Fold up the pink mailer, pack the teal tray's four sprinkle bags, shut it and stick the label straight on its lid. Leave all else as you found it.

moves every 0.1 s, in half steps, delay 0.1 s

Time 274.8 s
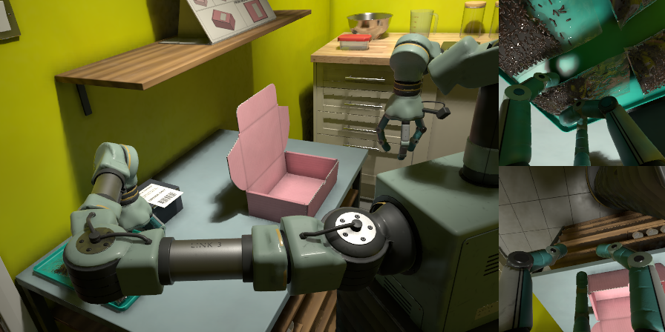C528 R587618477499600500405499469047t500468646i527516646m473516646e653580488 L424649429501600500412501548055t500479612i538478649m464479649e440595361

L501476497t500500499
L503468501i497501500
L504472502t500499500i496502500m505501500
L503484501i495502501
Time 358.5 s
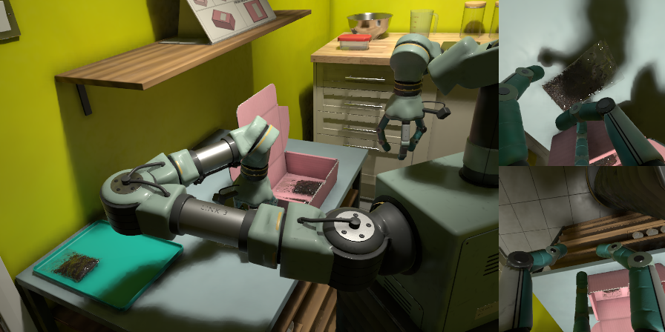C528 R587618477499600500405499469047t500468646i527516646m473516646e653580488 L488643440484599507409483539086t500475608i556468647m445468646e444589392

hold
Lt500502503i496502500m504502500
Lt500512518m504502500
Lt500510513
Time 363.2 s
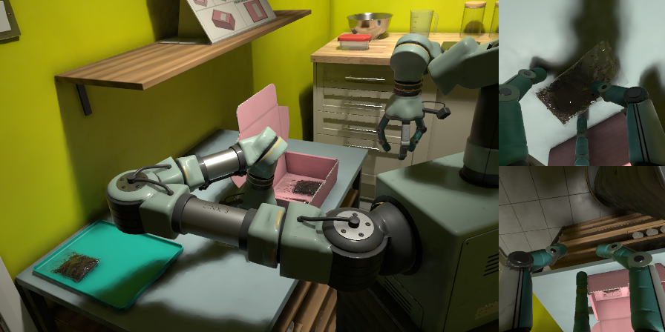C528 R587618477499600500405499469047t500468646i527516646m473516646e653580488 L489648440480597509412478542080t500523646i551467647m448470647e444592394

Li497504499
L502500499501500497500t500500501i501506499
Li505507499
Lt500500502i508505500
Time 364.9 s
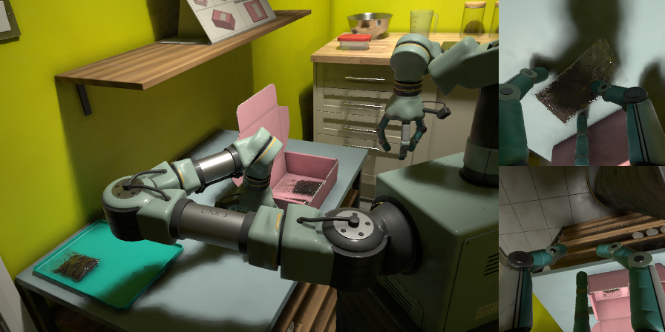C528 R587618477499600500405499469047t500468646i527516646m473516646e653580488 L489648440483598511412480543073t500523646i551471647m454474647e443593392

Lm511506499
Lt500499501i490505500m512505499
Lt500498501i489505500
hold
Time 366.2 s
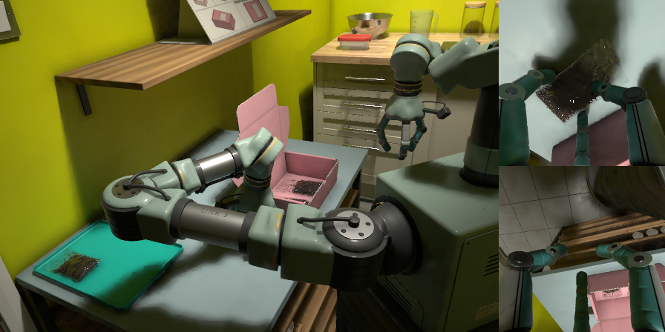C528 R587618477499600500405499469047t500468646i527516646m473516646e653580488 L489648440483598512412479543065t500524647i544477647m457477647e443593392

L499502498502500499500t500513500i508495500m494496500
Lt500532498i516488499m487492499
Lt500542496i525483497m482489499
Lt500528498i529480495m484490499
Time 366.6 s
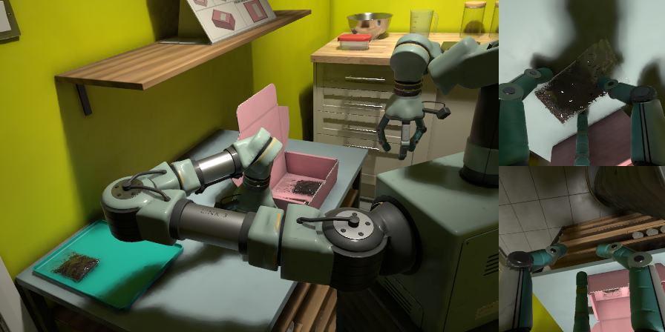C528 R587618477499600500405499469047t500468646i527516646m473516646e653580488 L488648441483598512412479543085t500540647i549474647m451473647e443593391

L502504496t500510500i525481494m492495500
Lt500499502i515488494m500499500
Lt500497501i500499500m504502500
Li488508505m505503500
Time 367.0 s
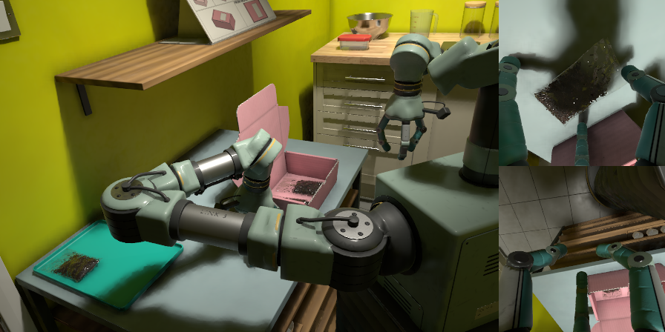C528 R587618477499600500405499469047t500468646i527516646m473516646e653580488 L488649440483598512412480543139t500566646i581452641m437464647e443593391

Li485510506m505503500
Li486510504m505502500
Li487508503
Li488507503m502501500
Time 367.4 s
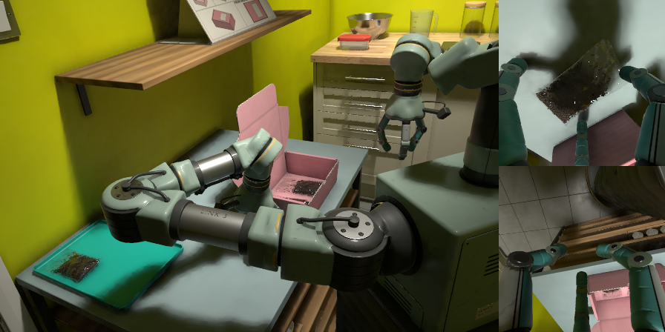C528 R587618476499600500405499469047t500468646i527516646m473516646e653580488 L489648440483598511412480543124t500564646i571460645m444467647e443593391

Li490505503
Li491504503
Li491504503
Li491504503
hold
Li492503503
hold
Li492503503
Li492502503
hold
Li492502503
hold
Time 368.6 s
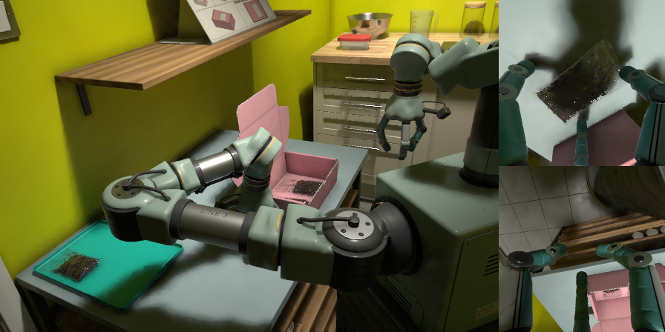C528 R587618477499600500405499469047t500468646i527516646m473516646e653580488 L489648440483598510412481543120t500564646i567462647m445468647e443593392

hold
hold
Li492501502
hold
hold
hold
hold
Li493501502
hold
Li493500502
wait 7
Li493500501
hold
hold
hold
L500494500502502499500
L496478498497504495500
L491468494493512493500i495500502
L488466486492522491500i502501500
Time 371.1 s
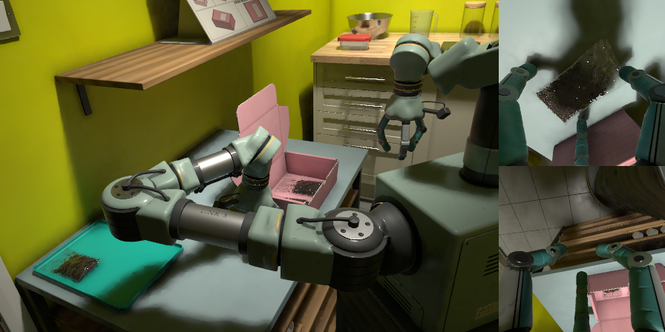C528 R587618477499600500405499469047t500468646i527516646m473516646e653580488 L488647440485598510412482544117t500564646i561461648m445468647e443592391

L488474482490530492500i502502499
L489482479491536494500i500503498
L486488478494538494500i498503499
L485490477494540494500i496503499
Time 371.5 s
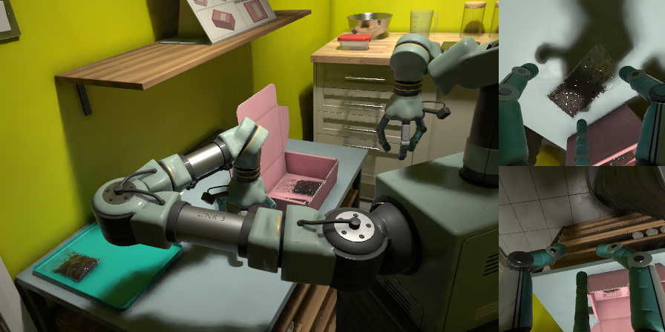C528 R587618477499600500405499469047t500468646i527516646m473516646e653580488 L486642437491599506422490562116t500564646i561464647m445468647e442590384

L486492475494540494500i495503500
L489492476494540494500
L489494479494540494500
L491494482494540494500
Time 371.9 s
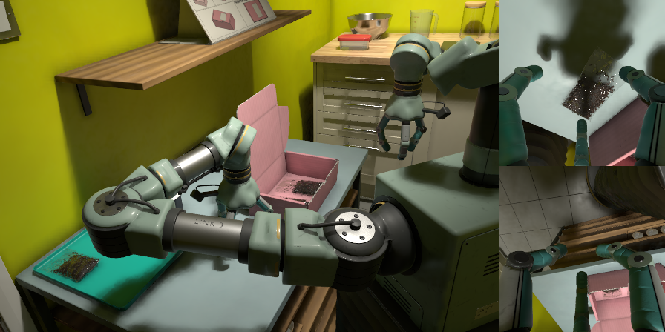C528 R587618477499600500405499469047t500468646i527516646m473516646e653580488 L483641433496600504440495580112t500564646i556467647m445468647e440591377

L494496487495540496500
L496496491495540496500
L498496494496540498500
L502498496497540499500e501490502
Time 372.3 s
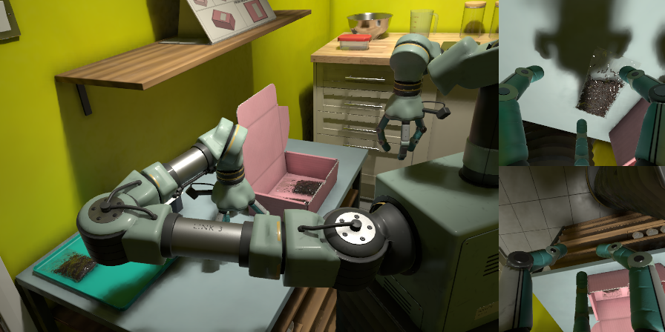C528 R587618477499600500405499469047t500468646i527516646m473516646e653580488 L482641431500600501459499591112t500564646i556468647m445468647e440591375

L505498497498540501500
L506498498500542500500
L504498499500542500500
L504498499500542500500
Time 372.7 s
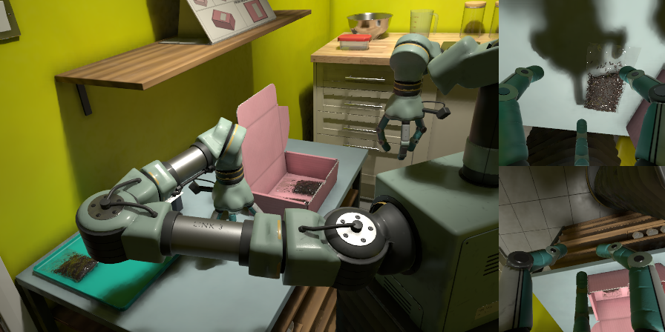C528 R587618477499600500405499469047t500468646i527516646m473516646e653580488 L482641431500600500483500599112t500564646i556468647m445468647e440589375

L506498501500540500500
L507500500500540500500
L508502502500540500500
L509502503500540500500
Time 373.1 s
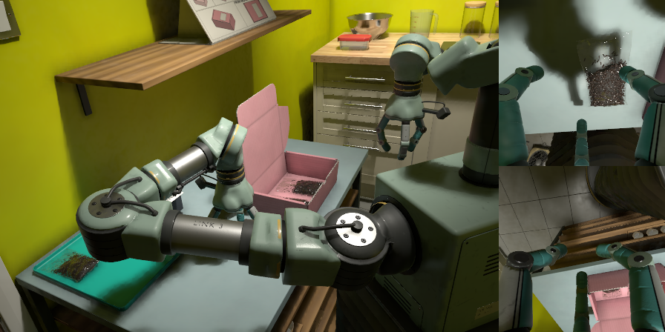C528 R587618477499600500405499469047t500468646i527516646m473516646e653580488 L483641431500600500509500600112t500564646i556468647m445468647e440589375

L510502505500536500500
L508502505500530500500
L507502503501520502500
hold
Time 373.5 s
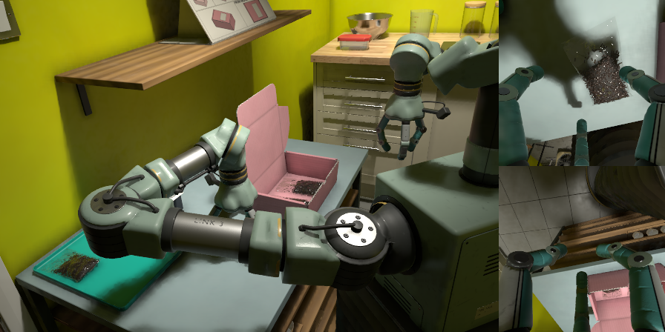C528 R587618477499600500405499469047t500468646i527516646m473516646e653580488 L484642432500600499532501595112t500564646i556468647m445468647e441588377

L503498498500504500500
hold
hold
hold
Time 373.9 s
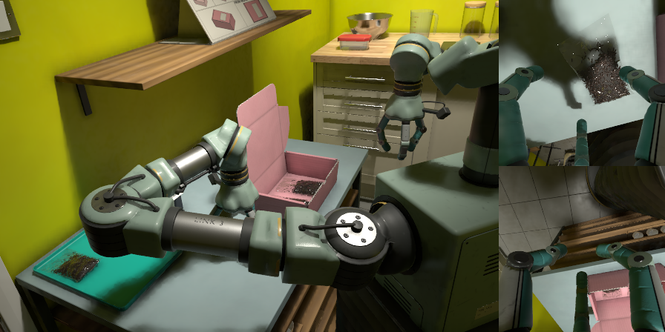C528 R587618477499600500405499469047t500468646i527516646m473516646e653580488 L484643432500600499536501593112t500564646i556468647m445468647e441588377

Lt500498502i486508501m513508501
hold
Lt500499502i487508500m513508500
Lt500502501i487508499m513507499
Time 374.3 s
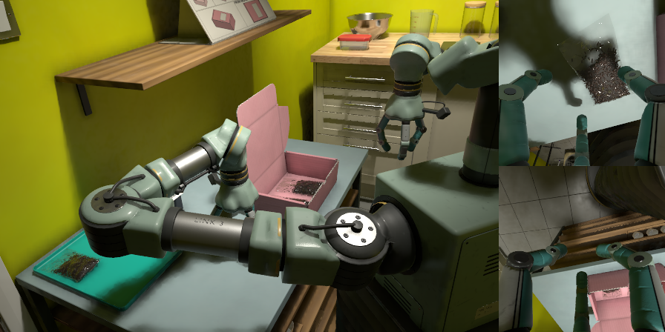C528 R587618477499600500405499469047t500468646i527516646m473516646e653580488 L484643432500600499536501593094t500562648i545474648m455474647e441588377

Lt500504500i488507499m512507499
Lt500505501i489506500m510506500
Lt500505500i492504500m508504500
Lt500505500
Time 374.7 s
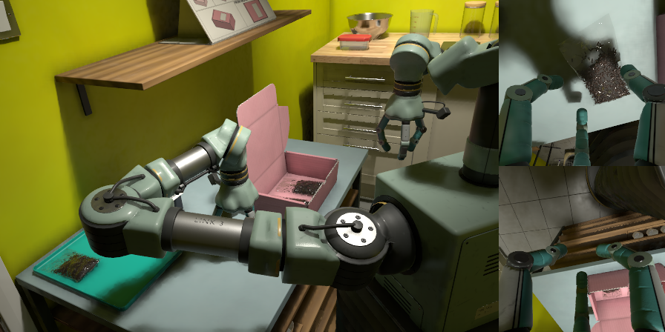C528 R587618477499600500405499469047t500468646i527516646m473516646e653580488 L484643432500600499536501593076t500568649i530483647m470483647e441588377

Lt500506500
Lt500506500m501501500
Lt500506499
Lt500508498
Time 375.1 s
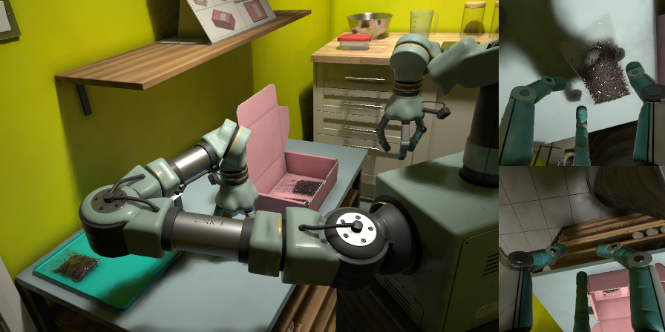C528 R587618477499600500405499469047t500468646i527516646m473516646e653580488 L484643432500600499536501593077t500575649i528484647m472484647e441588377

Lt500508498
L502498499t500507498
L502502499t500505498
L502506499
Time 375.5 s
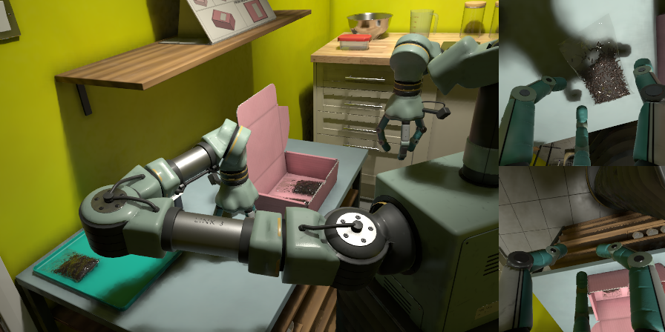C528 R587618477499600500405499469047t500468646i527516646m473516646e653580488 L484643432500600499536501593083t500584647i528484647m472484647e441588377

L502514499503502501500t500502499
L503520501
L506522501502502499500
L507520503502502499500
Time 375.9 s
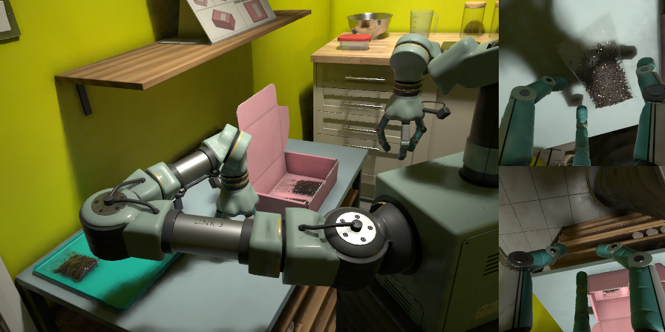C528 R587618477499600500405499469047t500468646i527516646m473516646e653580488 L484646432500600501537499593084t500586645i528484647m472484647e440590377

L507516500
L506512501500502500500
L504506499500502500500
hold
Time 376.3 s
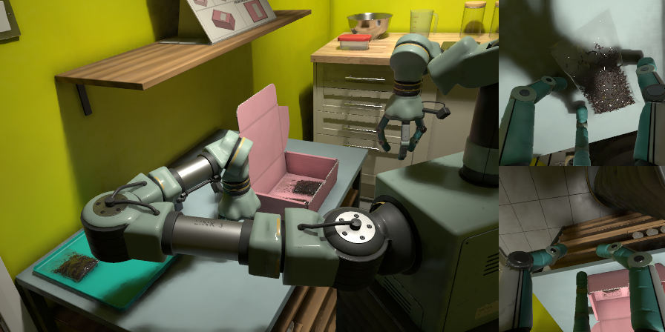C528 R587618477499600500405499469047t500468646i527516646m473516646e653580488 L485649433501600501538499592084t500586645i528484647m472484647e440591378

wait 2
L502500499
hold
L503500501
hold
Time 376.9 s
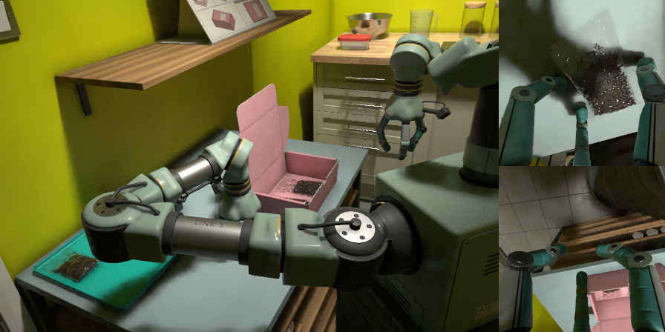C528 R587618477499600500405499469047t500468646i527516646m473516646e653580488 L485650433501600501539499592084t500586645i528484647m472484647e440592378

hold
hold
Lt500497501
Lt500493502
Lt500477507
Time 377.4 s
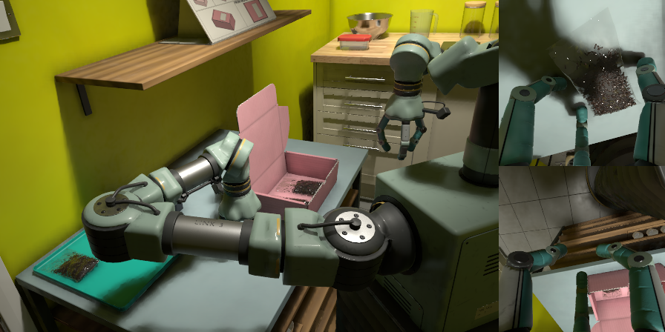C528 R587618477499600500405499469047t500468646i527516646m473516646e653580488 L485650433501600501539499592084t500586646i528484647m472484647e440592378

Lt500476506
Lt500476505
Lt500476503i500503499m501504499
Lt500475502i500508498m502509498
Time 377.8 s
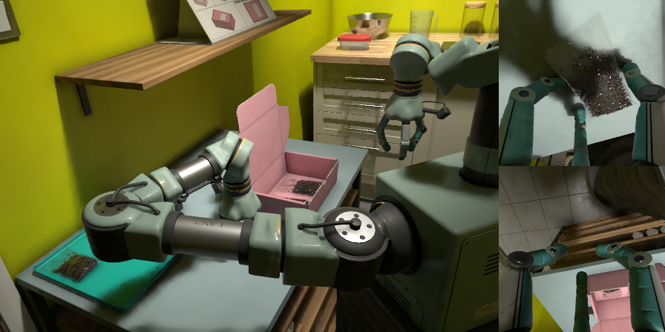C528 R587618477499600500405499469047t500468646i527516646m473516646e653580488 L485650433501600501539499592076t500568651i528479647m472479647e440592378

Lt500475502i500512498m503514498
Lt500475501i497514497m503514498
Lt500474501i494516497m502512499
Li493516496
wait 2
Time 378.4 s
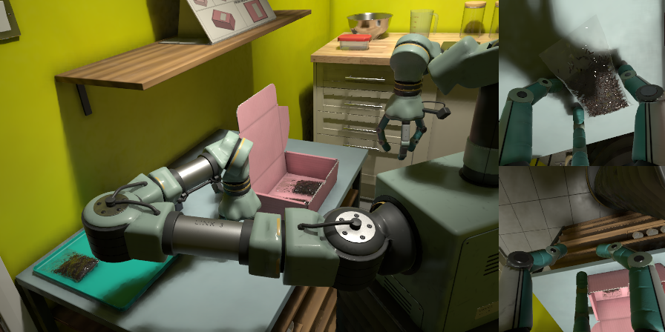C528 R587618477499600500405499469047t500468646i527516646m473516646e653580488 L485649433501600501539499592075t500564651i528477647m472478647e440592378

Lt500487501i496506498m502505499
Lt500501500i500501500m501500500
Lt500502500i502500500m499500500
Lt500503500i503499500m497499500
Lt500503500i504498500m496498500
Lt500508499i511496500m487495500
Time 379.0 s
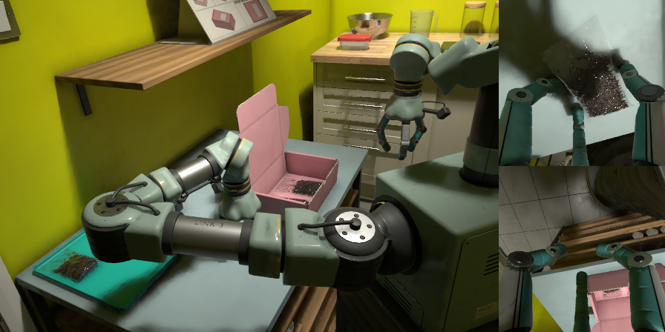C528 R587618477499600500405499469047t500468646i527516646m473516646e653580488 L485650433501600501539499592079t500567651i530476647m471477646e440592378

Lt500517496i529488499m470487499
Lt500517494i539483496m469487500
Lt500507496i537485493m479492499
Lt500500499i516494496
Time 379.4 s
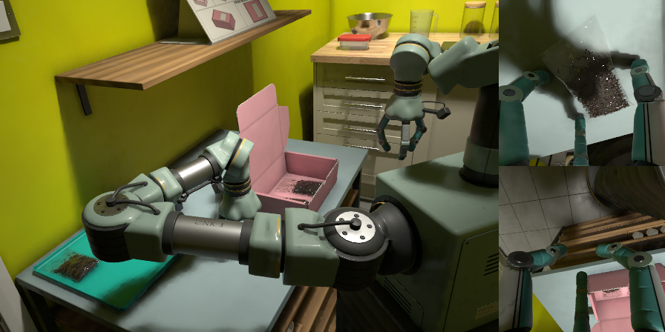C528 R587618477499600500405499469047t500468646i527516646m473516646e653580488 L485650433501600501539499592134t500585647i562463646m442464647e440592378

Lt500497500i498502501
Lt500497500i491505503
Lt500496500i492504503
Lt500495500
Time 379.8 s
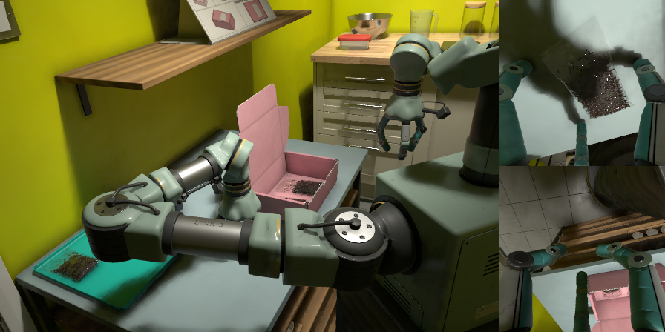C528 R587618477499600500405499469047t500468646i527516646m473516646e653580488 L485650433501600501539499592138t500582646i567462645m438464646e440592378

Lt500495500
Lt500494500
Lt500495500
hold
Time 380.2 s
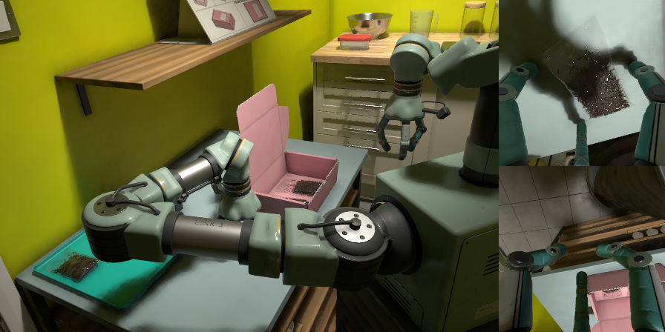C528 R587618477499600500405499469047t500468646i527516646m473516646e653580488 L485650433501600501539499592130t500575647i563464647m438464646e440592378

L501490497498496501500
L499476496498488501500
L499466496498478501500
L501462497500468500500
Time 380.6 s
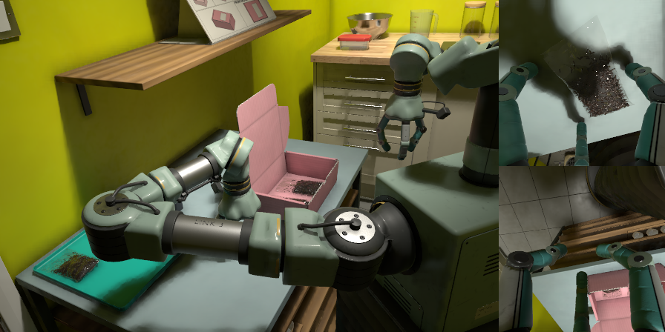C528 R587618477499600500405499469047t500468646i527516646m473516646e653580488 L485649433500600500536500593128t500572647i563464647m438464646e440591378

L502468499500462500500
L506478501500458500500
L509486503498456501500
L510488505500456500500
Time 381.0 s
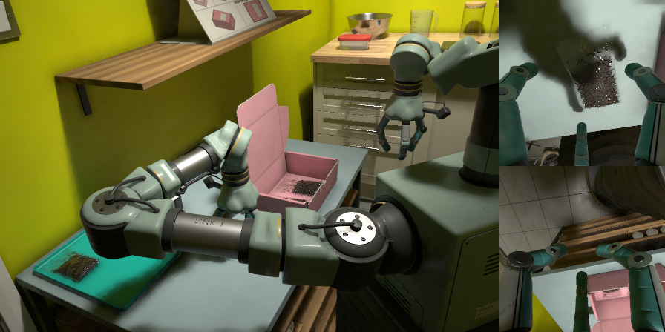C528 R587618477499600500405499469047t500468646i527516646m473516646e653580488 L485643433500600500515500599128t500572647i563464647m438464646e441590378

L513490508500458500500e503492519
L515492509500458500500
L515494509500458500500
L515496509500456500500
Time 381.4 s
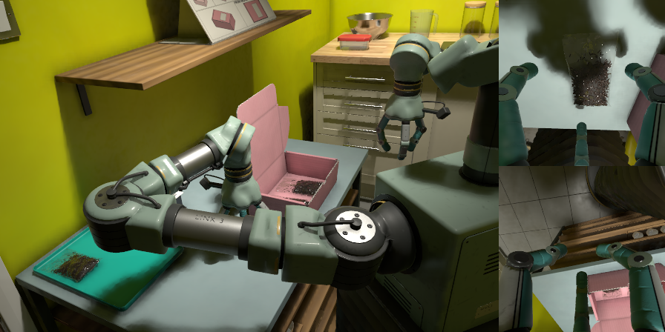C528 R587618477499600500405499469047t500468646i527516646m473516646e653579488 L487642434500600500484500599128t500572647i563464647m438464646e441588382

L512496511500458500500
L512496511500458500500
L508498512500458500500
L504498514500456500500
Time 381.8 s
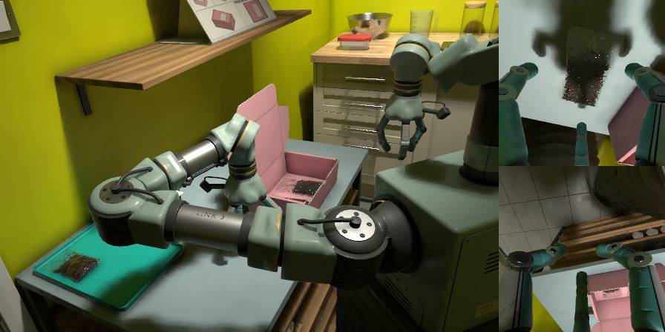C528 R587618477499600500405499469047t500468646i527516646m473516646e653579488 L489642436501600500458500591128t500572647i563464647m438464646e442589385

L498498516500456500500
L493500519500458500500
L493500522500458500500
L492502524501458502500
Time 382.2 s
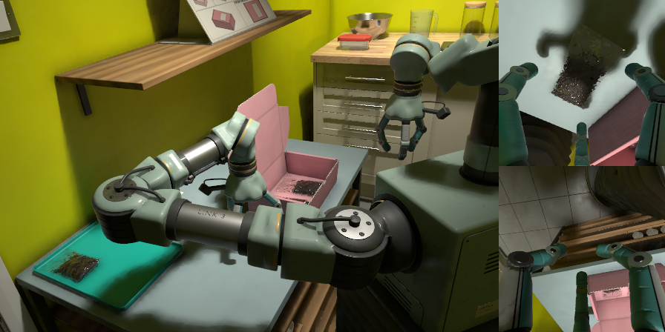C528 R587618477499600500405499469047t500468646i527516646m473516646e653579488 L489642439501600500438501578128t500572647i563464647m438464646e442590387

L494502520501460502500
L496502517500468500500
L498500511500480500500
L499498506500490500500
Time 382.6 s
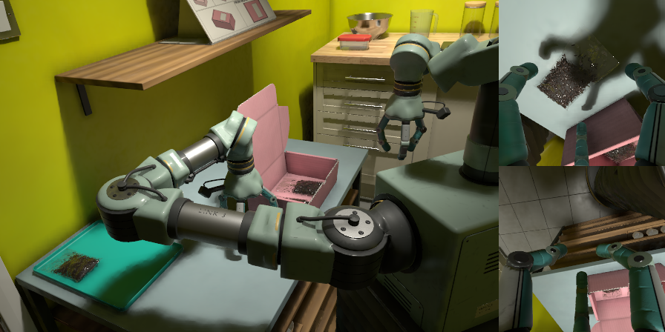C528 R587618477499600500405499469047t500468646i527516646m473516646e653579488 L487643443501600500420501559128t500572647i563464647m438464646e443591390

hold
hold
hold
Lt500488502i501499501m512508502
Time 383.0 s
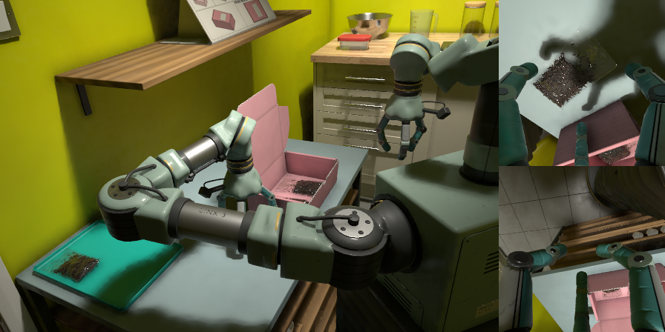C528 R587618477499600500405499469047t500468646i527516646m473516646e653579488 L487643444501600500418501557128t500572647i563464647m438464646e443591390

Lt500480503m514508502
Lt500480503i502499501m514508502
Lt500480501i503498500m514508501
Lt500480500i504498500m513508500
